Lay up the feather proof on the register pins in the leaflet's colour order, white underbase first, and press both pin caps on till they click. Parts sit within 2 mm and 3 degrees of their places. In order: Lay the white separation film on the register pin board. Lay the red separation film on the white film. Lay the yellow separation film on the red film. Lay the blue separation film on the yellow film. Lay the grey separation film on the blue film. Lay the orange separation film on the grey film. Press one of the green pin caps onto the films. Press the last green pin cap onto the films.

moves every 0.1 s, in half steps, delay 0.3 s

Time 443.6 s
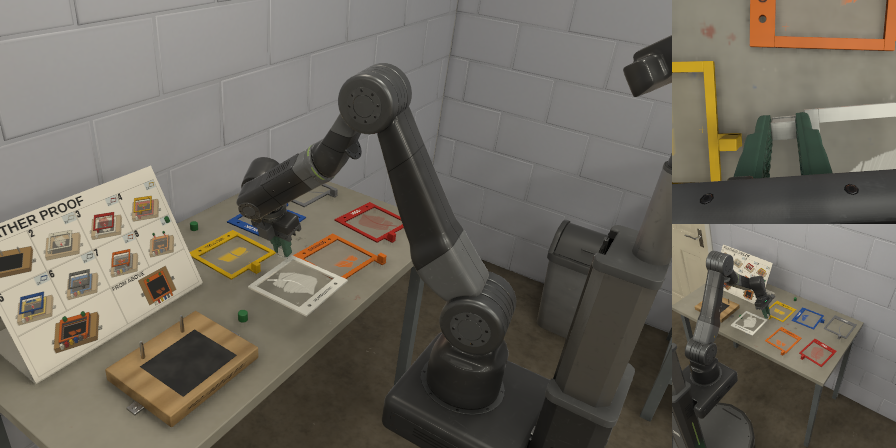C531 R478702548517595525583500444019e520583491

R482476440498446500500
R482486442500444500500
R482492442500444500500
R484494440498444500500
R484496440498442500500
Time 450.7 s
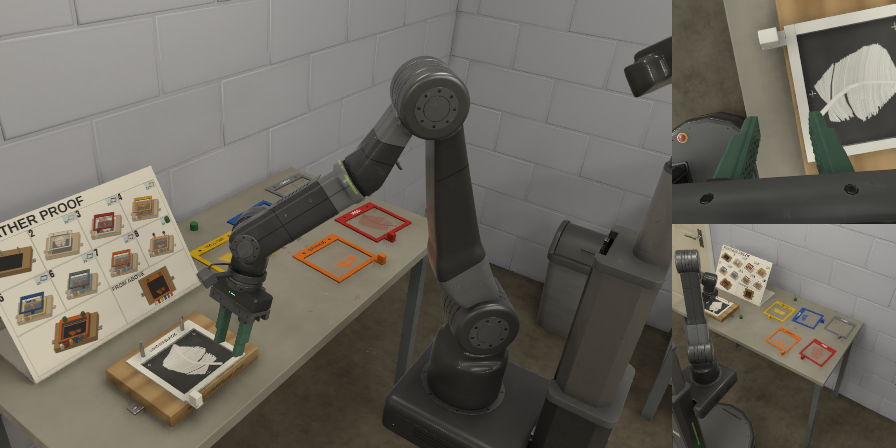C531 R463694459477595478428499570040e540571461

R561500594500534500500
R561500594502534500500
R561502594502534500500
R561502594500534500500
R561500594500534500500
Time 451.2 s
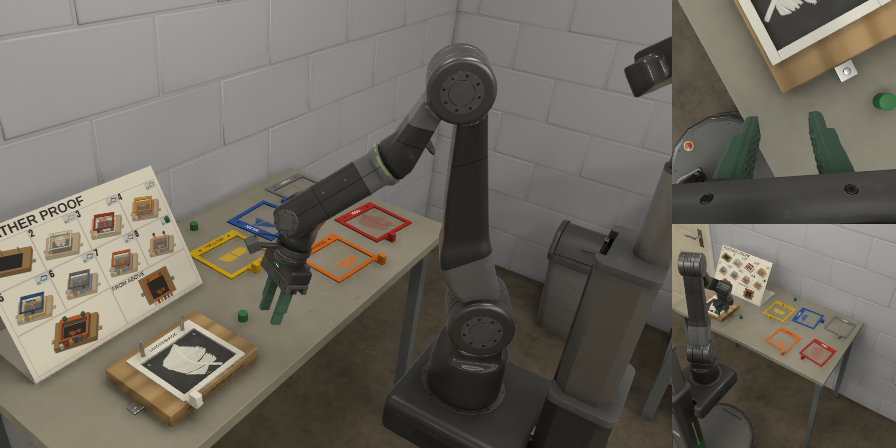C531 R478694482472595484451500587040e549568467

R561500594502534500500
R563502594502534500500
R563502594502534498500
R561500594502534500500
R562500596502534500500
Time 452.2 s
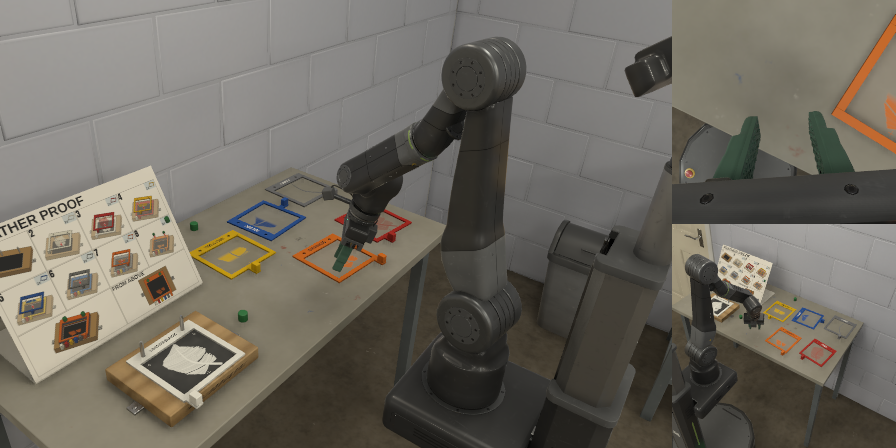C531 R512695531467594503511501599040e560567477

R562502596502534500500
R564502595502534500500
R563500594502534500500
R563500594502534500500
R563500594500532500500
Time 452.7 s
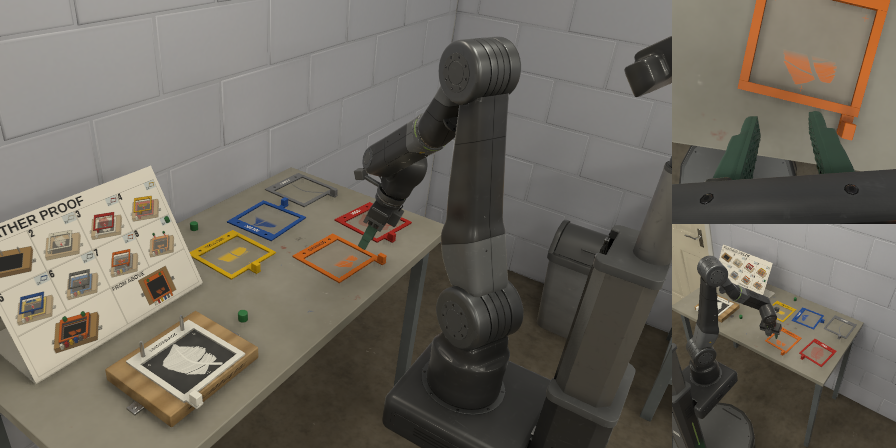C531 R529695556470594513541500591040e561569488

R563502594500528500500
R558506588502520498500
R548510578502512498500
R532520559502506500500
R518524539
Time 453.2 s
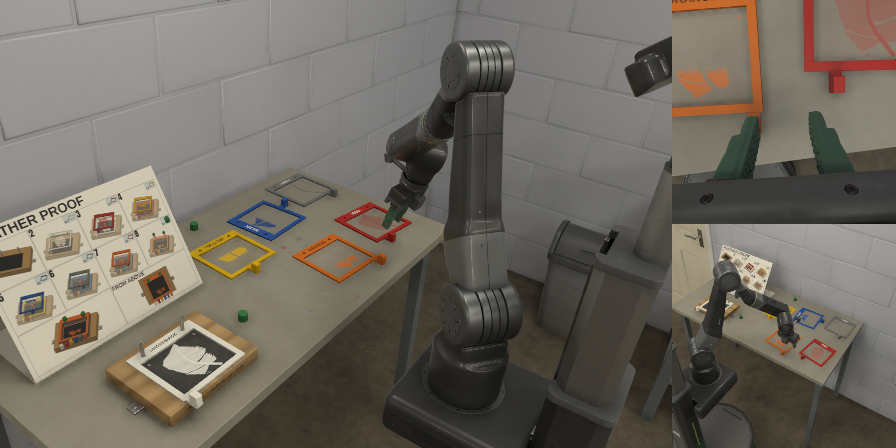C531 R548696583475594521566501575040e564574505

R508516519
hold
hold
hold
hold
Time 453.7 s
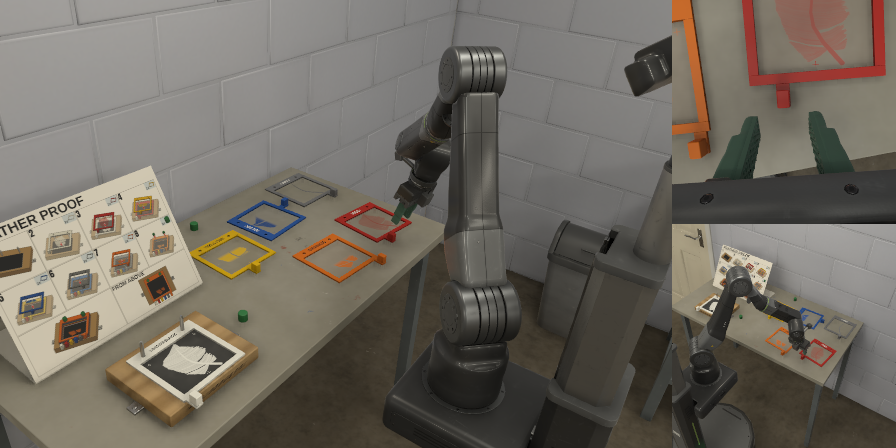C531 R553700593475594522568500574040e565578514

hold
R497498496
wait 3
R495524503500500500488
R489548508
R484562513
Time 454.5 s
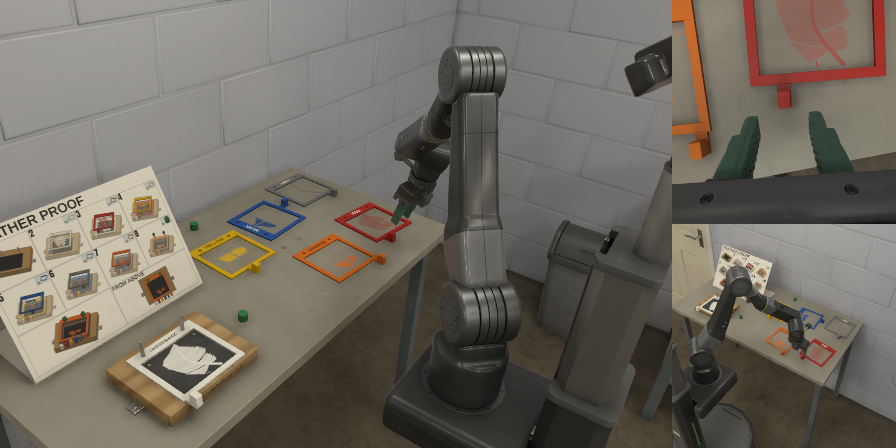C531 R553700593475594523568500574040e565578514

R484560511
R487548509
R491532506
R496514503
hold
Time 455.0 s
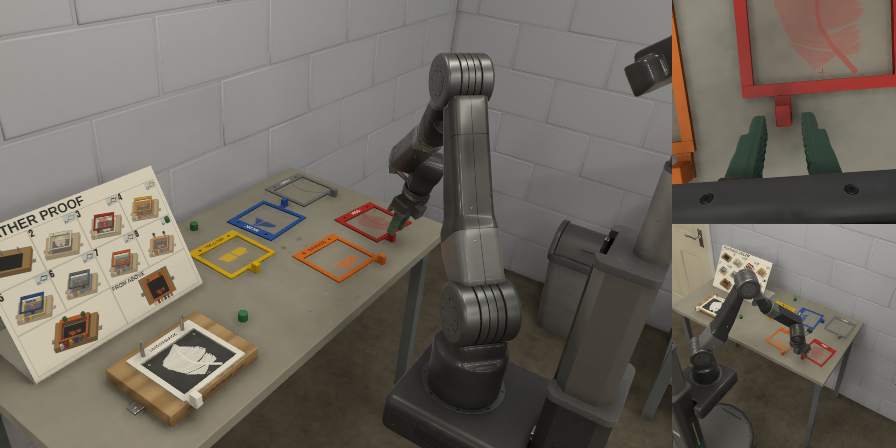C531 R550712596475594522568500574028e562584524

R502498498
R501498496500502500472
hold
R500498498
hold
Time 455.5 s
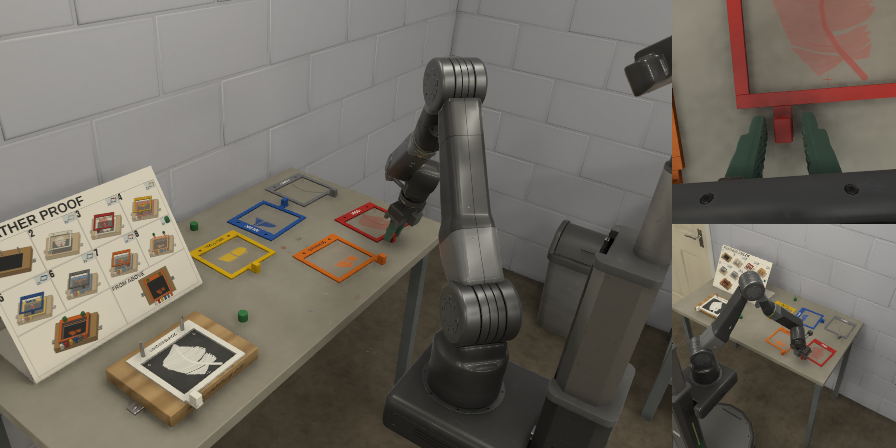C531 R549717597476594523568500573028e560587527

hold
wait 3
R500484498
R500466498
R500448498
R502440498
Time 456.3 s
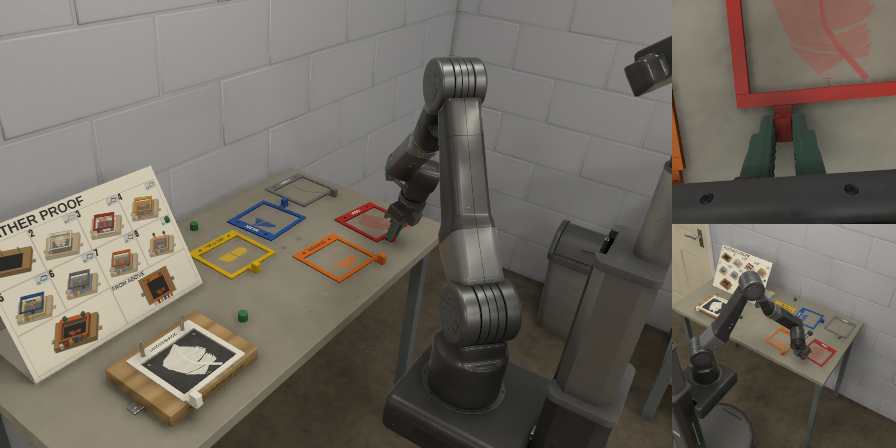C531 R549716597476594523568500573013e560586526

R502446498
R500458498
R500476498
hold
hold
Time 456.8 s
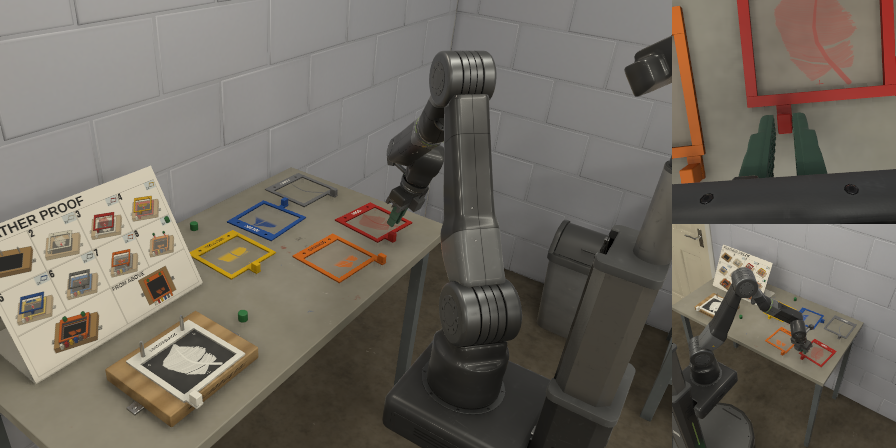C531 R549704597476594523568500573008e562581519

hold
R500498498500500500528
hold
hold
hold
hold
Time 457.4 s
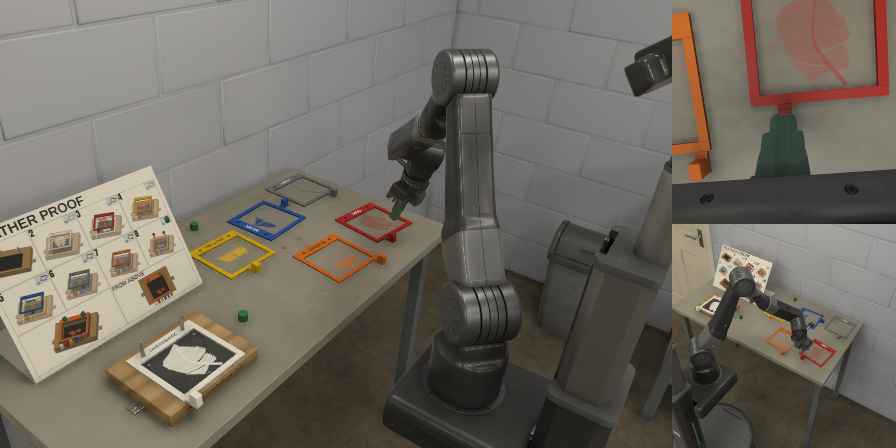C531 R549702597476594522568500573000e562580517

hold
R505510493
R512530487
R512548487
R503556495
R495552503
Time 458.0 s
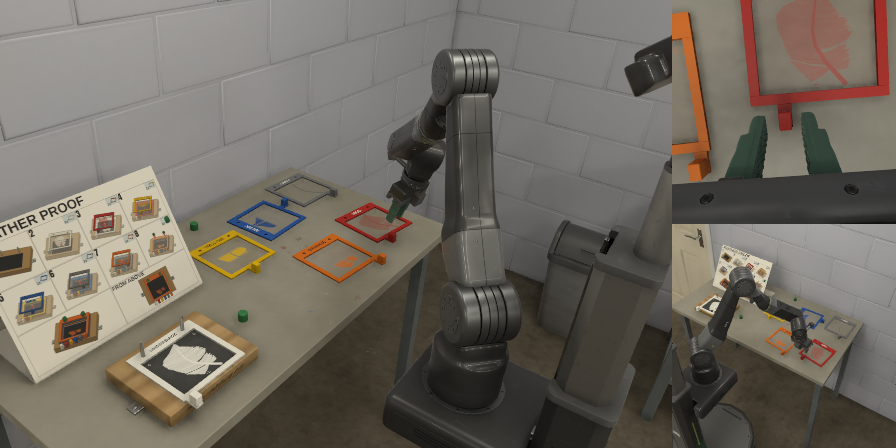C531 R549702596476594523568500573028e562580518

R491538504
R492522502
R498508500
hold
hold
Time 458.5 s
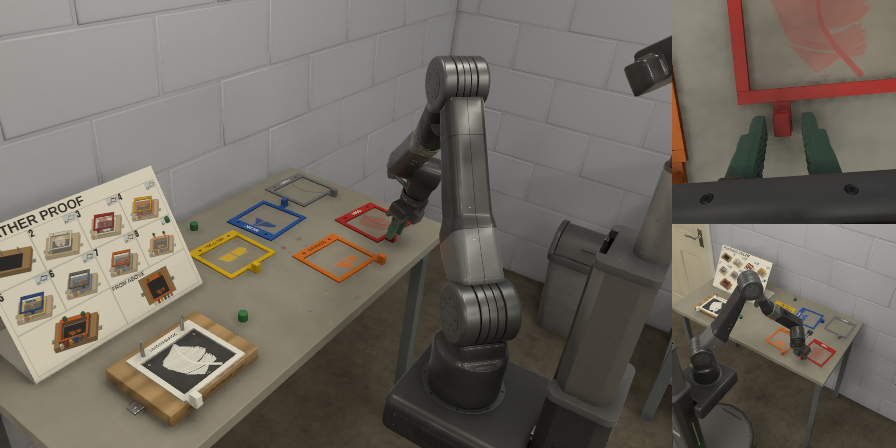C531 R549716596476594522568500573028e561586527

R500498498500500500472
hold
hold
hold
hold
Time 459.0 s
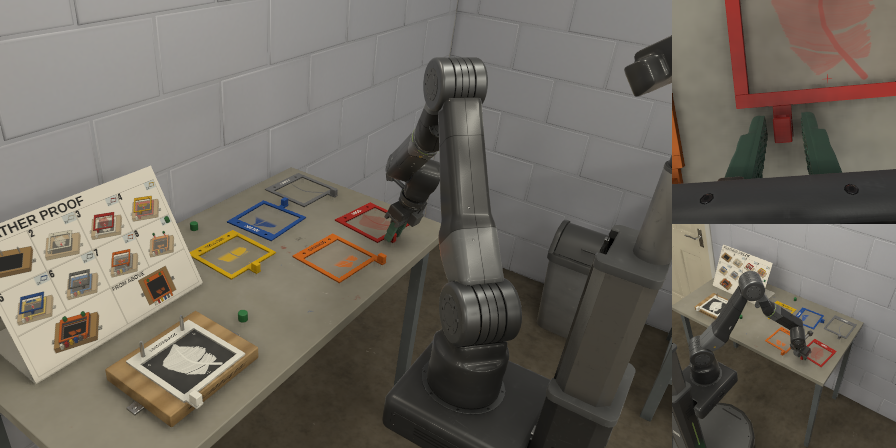C531 R549717596476594522568500573028e561587527

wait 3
R502482498
R502466498
R500448498
R499440496
R500444498
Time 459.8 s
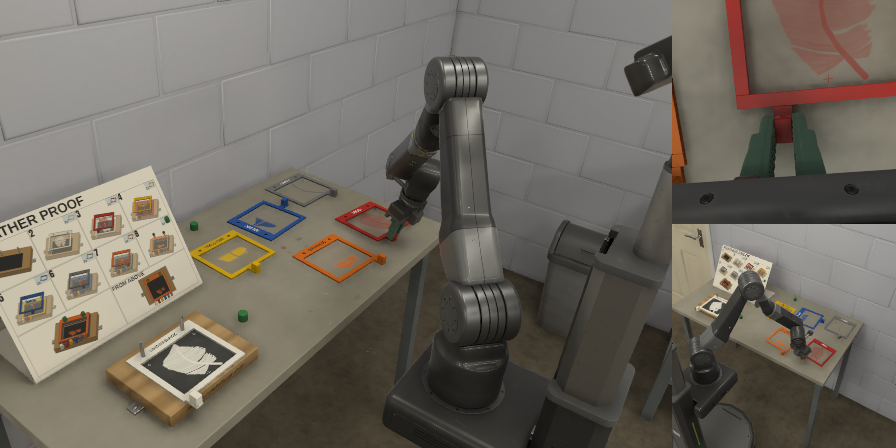C531 R549715597476594522568500573013e561586526

R500458498
R500476498
hold
R500498498502500500500
hold
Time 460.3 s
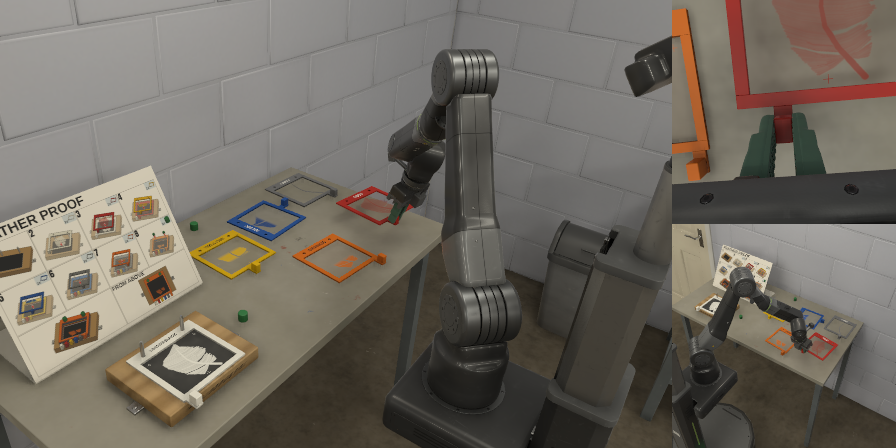C531 R549702596476594522568500573013e563580517

hold
R490484480
R475470458
R460464432
R451468416500498500500
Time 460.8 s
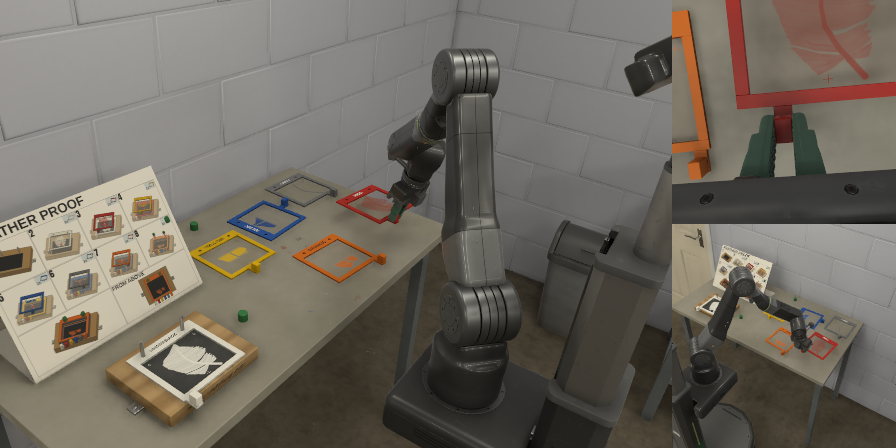C531 R549701596476594523568500573013e562580517

R445478409500496500500
R443490407500496502500
R441496406
R443498405498498500500
R443498405498496500500
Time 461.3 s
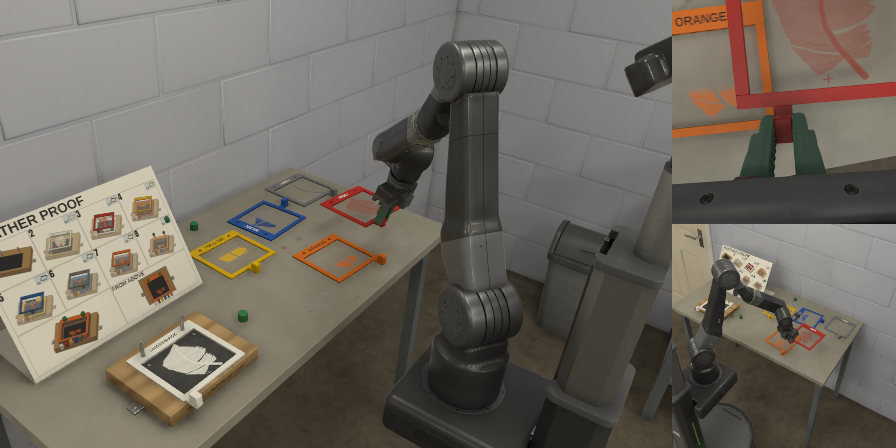C531 R537694577476594523567499574013e560572501

R443498405
R443498405500496502500
R443498405
R443498407
R443498407498496500500
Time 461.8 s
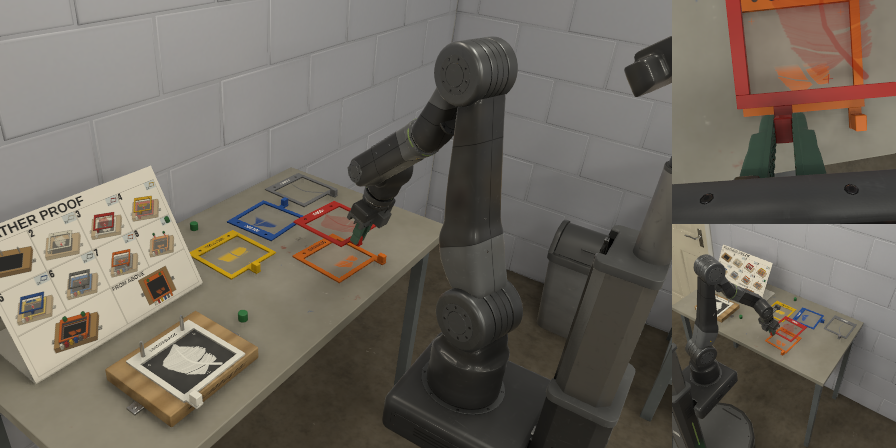C531 R519694549475594522565500576013e559568482

R441498406
R441500406500496502500
R441498408
R443498407498498502500
R443498407498496500500
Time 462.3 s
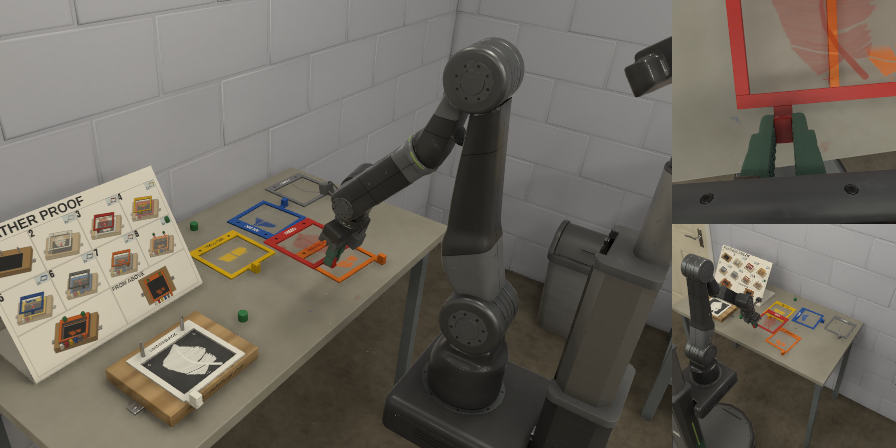C531 R505694527475594521564500577013e559566473

R441500408
R441500408
R441500406498496502500
R441498408
R441498408498496500500
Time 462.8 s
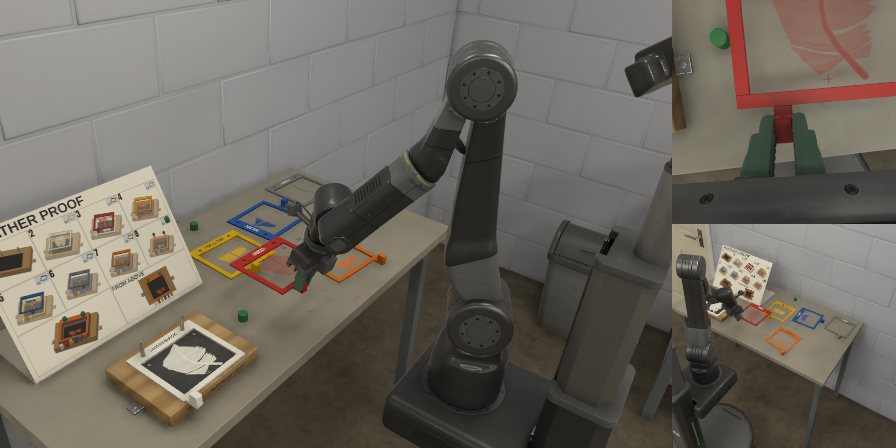C531 R489694502474594521562499579013e557566467

R441498408
R441500408
R441500408500496500500
R441498408
R441498410498498500500
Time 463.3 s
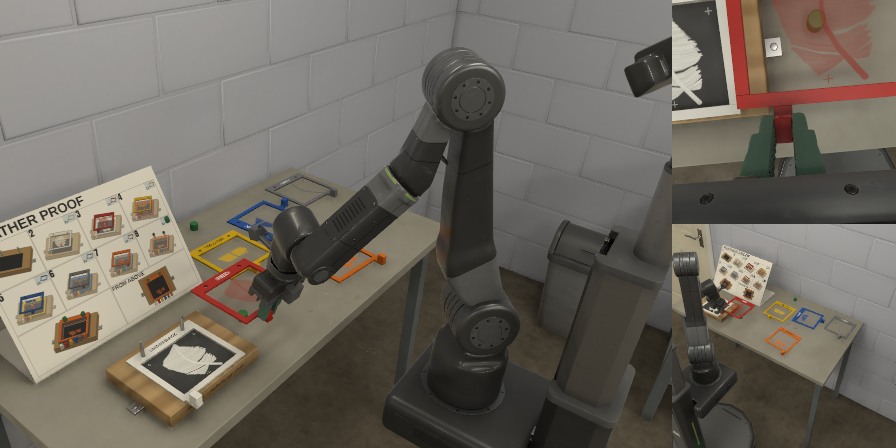C531 R473693477474594520560500580013e549568460

R444500411
R450506420
R458510433500498502500
R470514453
R482516469
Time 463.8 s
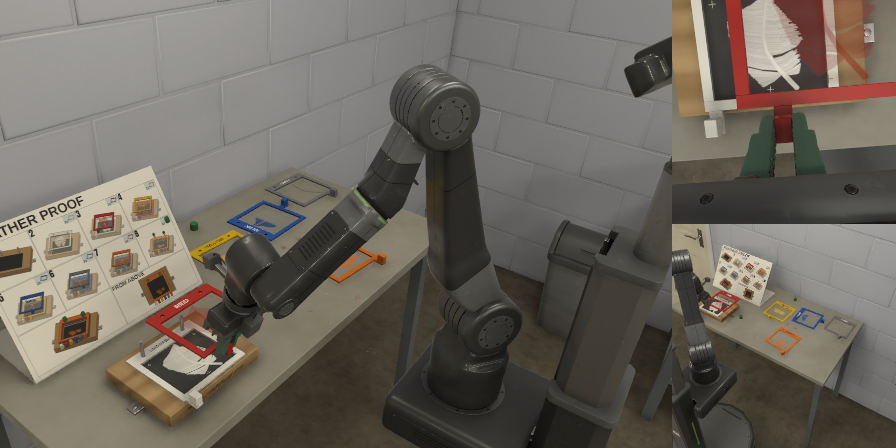C531 R456694450474595519559500581013e536573448

R491512485
hold
hold
hold
hold
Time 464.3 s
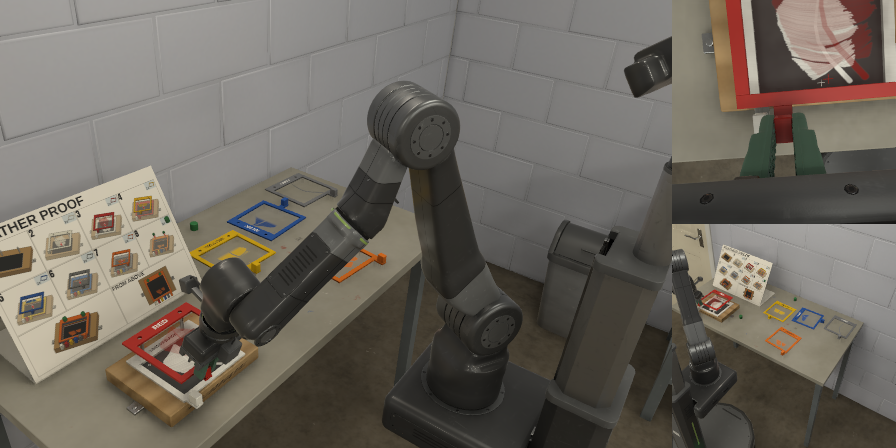C531 R451697443473594519558500582013e530576444

hold
R503498505
hold
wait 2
R504500499
R504502497
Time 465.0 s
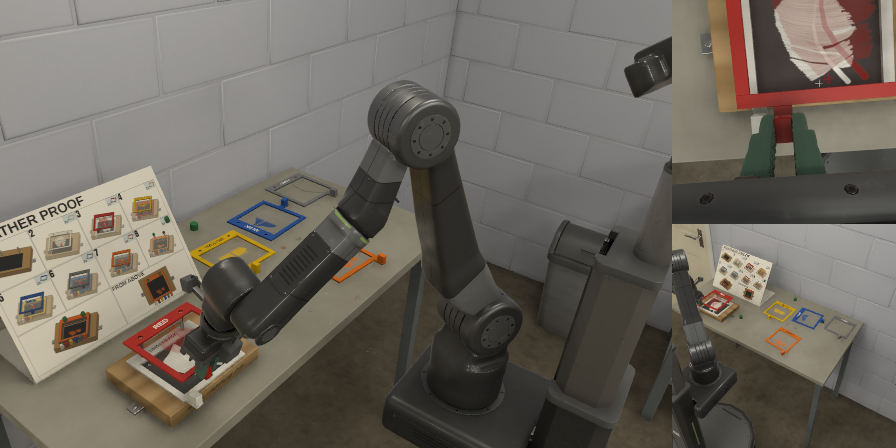C531 R451697443473594519558500582013e530576444

R504504497
R502506500
R502508500
R502510500
R502514502
R502520502
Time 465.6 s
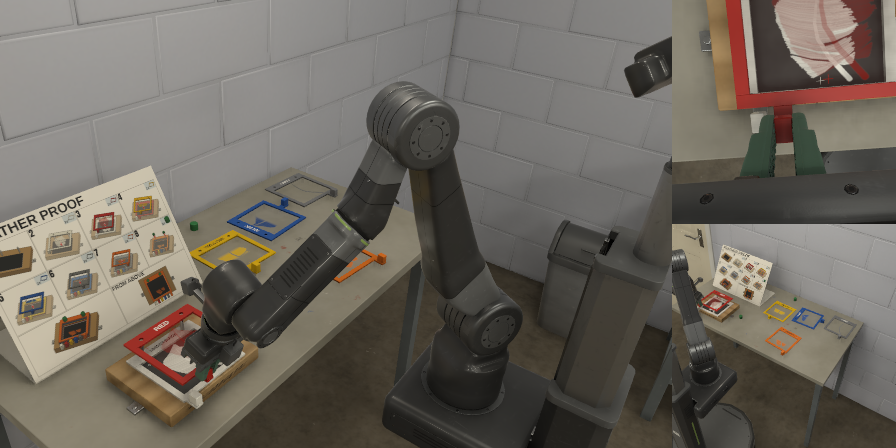C531 R452699443473594519558500582013e530577443

R502528502
R502532500
R504526501
R504518501
hold
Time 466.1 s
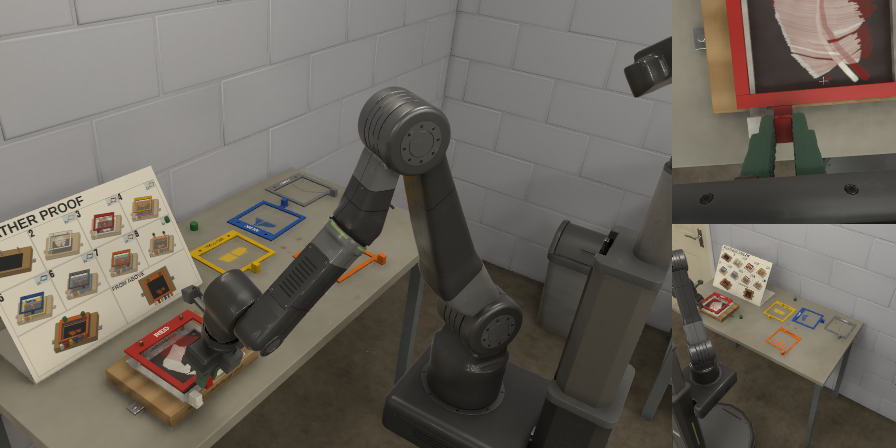C531 R451704443472594519558500582013e526579442

hold
hold
R502498500498500500514
R502498500498500500503
hold
hold
